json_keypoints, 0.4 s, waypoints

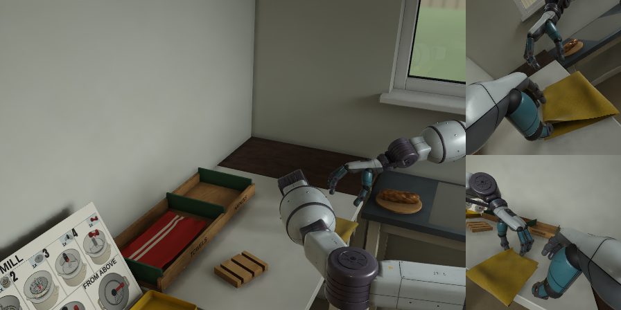R 759 -277 918, 23 42 -88, 94 13 31, 73, tips 21 12 153, 30 105 155, 6 105 154. L 835 -129 868, 1 -16 -99, -9 98 -16, 51, tips 21 -22 153, 30 -94 155, 5 -94 154. Base. Camera 339 1370 1803, 43 -81 -41, -88 -48 1
{"right": {"points": [731.7, -327.4, 1023.0, 715.2, -282.7, 903.5, 802.7, -270.6, 931.9], "thumb": [21.0, 11.5, 153.2], "index": [29.9, 104.6, 154.6], "middle": [5.7, 104.8, 154.4]}, "left": {"points": [832.8, -109.9, 986.4, 831.4, -94.0, 862.2, 837.7, -164.3, 873.7], "thumb": [21.5, -22.3, 153.0], "index": [29.7, -94.0, 154.8], "middle": [5.5, -94.3, 154.5]}, "base": [0.0, 0.0, 0.000]}

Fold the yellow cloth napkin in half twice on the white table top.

{"right": {"points": [731.7, -327.2, 1023.1, 715.0, -282.5, 903.5, 802.8, -270.3, 932.2], "thumb": [21.1, 11.5, 153.2], "index": [29.8, 104.8, 154.6], "middle": [5.7, 104.9, 154.5]}, "left": {"points": [832.2, -107.6, 986.4, 831.3, -94.0, 862.6, 837.1, -159.6, 873.3], "thumb": [21.5, -25.3, 153.0], "index": [29.7, -90.0, 154.8], "middle": [5.5, -90.3, 154.5]}, "base": [-0.2, 0.0, 0.000]}
